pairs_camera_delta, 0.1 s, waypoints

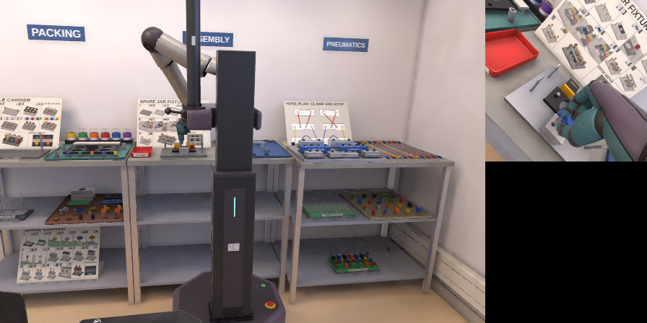R -317 -108 1892, -4 96 28, -41 -27 87, 1, tips 15 35 124, 16 58 125, 7 45 63, -10 43 56, -22 41 51. Base. Camera 472, 3 -97 -25

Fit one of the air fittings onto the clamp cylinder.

position x=+0 y=+6 z=+0 grip=-1 thumb thumb_x=+2 thumb_y=+12 thumb_z=-4 index index_x=+2 index_y=-12 index_z=-4 middle middle_x=+0 middle_y=+0 middle_z=+0 ring ring_x=+0 ring_y=+0 ring_z=+0 little little_x=+0 little_y=+0 little_z=+0 | base forward=+1 left=+0 turn_left=+0.0
